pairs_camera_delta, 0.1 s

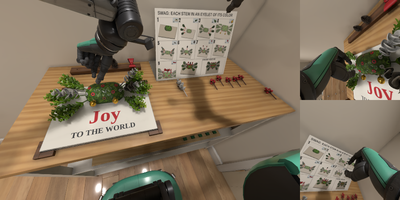R 220 -268 270, -1 14 99, 14 -98 14, 10, tips 15 29 124, 15 65 125, 6 44 74, -10 40 66, -21 39 59. L -184 -78 343, -43 77 47, 64 63 -45, 11, tips 15 -29 124, 15 -65 125, 7 -44 74, -10 -40 66, -21 -39 59. Base. Head -14 36. Camera 1155, 7 -61 -79

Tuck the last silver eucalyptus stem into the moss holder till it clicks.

R: position x=-1 y=+0 z=+0 grip=+1 thumb thumb_x=+0 thumb_y=+0 thumb_z=+0 index index_x=-1 index_y=+0 index_z=+0 middle middle_x=+0 middle_y=-1 middle_z=-1 ring ring_x=+0 ring_y=+0 ring_z=-1 little little_x=+0 little_y=+0 little_z=+0 | L: position x=+28 y=-10 z=-5 rotation rx=+1.3 ry=+7.8 rz=+5.5 grip=+1 thumb thumb_x=+0 thumb_y=+0 thumb_z=+0 index index_x=-1 index_y=+0 index_z=+0 middle middle_x=+0 middle_y=+0 middle_z=+0 ring ring_x=+0 ring_y=+0 ring_z=+0 little little_x=+0 little_y=+0 little_z=+0 | base forward=+0 left=+0 turn_left=+0.0 | head pan=-0.1 tilt=+0.0
